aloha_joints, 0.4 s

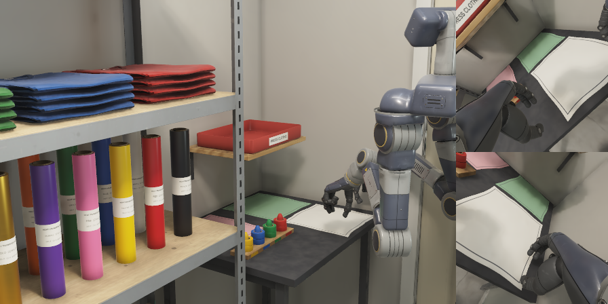R joints 27 -13 -1 122 17 -75 -26, 371 -281 821, 3 0 -100, 100 0 3, 40, tips 15 19 124, 24 75 125, 6 75 125, -10 40 66, -21 39 60. L joints -37 3 -14 117 -25 -88 35, 357 -13 861, 6 0 -100, -99 16 -6, 41, tips 15 -19 124, 24 -74 125, 6 -74 125, -10 -40 66, -21 -39 60. Torso joints 574. Base. Camera -461 1659 1490, 59 -77 -22, -80 -61 -2
[-0.648, 0.052, -0.243, 2.046, -0.440, -1.541, 0.617, 0.42, 0.015, -0.019, 0.124, 0.024, -0.074, 0.125, 0.006, -0.074, 0.125, -0.010, -0.040, 0.066, -0.021, -0.039, 0.060, 0.478, -0.221, -0.011, 2.135, 0.293, -1.304, -0.461, 0.42, 0.015, 0.019, 0.124, 0.024, 0.075, 0.125, 0.006, 0.075, 0.125, -0.010, 0.040, 0.066, -0.021, 0.039, 0.060, 0.574, 0.000, 0.000, 0.000]

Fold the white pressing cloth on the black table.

[-0.699, 0.155, -0.283, 1.774, -0.416, -1.458, 0.770, 0.42, 0.015, -0.020, 0.124, 0.024, -0.074, 0.126, 0.006, -0.075, 0.125, -0.010, -0.041, 0.066, -0.021, -0.039, 0.059, 0.478, -0.247, -0.002, 2.066, 0.299, -1.233, -0.495, 0.42, 0.015, 0.019, 0.124, 0.024, 0.075, 0.125, 0.007, 0.075, 0.125, -0.010, 0.040, 0.066, -0.021, 0.039, 0.060, 0.574, 0.000, 0.000, 0.000]
